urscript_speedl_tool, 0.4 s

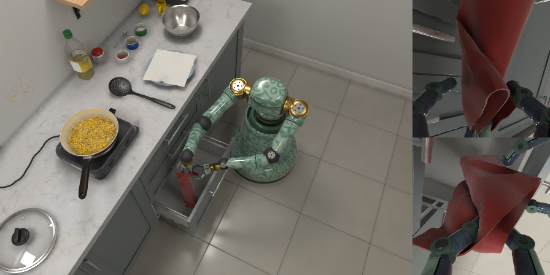R -158 1604 806, -9 100 -2, 99 9 -8, 0, tips 0 -1 97, 0 6 99. L -121 1643 825, -94 31 -15, 21 16 -96, 41, tips 0 26 96, 0 -26 96. Camera 2193, -3 84 54, 100 3 0

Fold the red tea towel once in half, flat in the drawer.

speedl(in_tool([0.000, 0.000, 0.000, 0.00, 0.00, 0.00]), a=5) # right
rq_move(255) # right
set_thumb([0.000, 0.000, 0.000]) # right
set_index([0.000, 0.000, 0.000]) # right
speedl(in_tool([0.007, 0.001, 0.004, 0.00, 0.00, 0.00]), a=5) # left
rq_move(158) # left
set_thumb([0.000, -0.013, 0.000]) # left
set_index([0.000, 0.013, 0.000]) # left
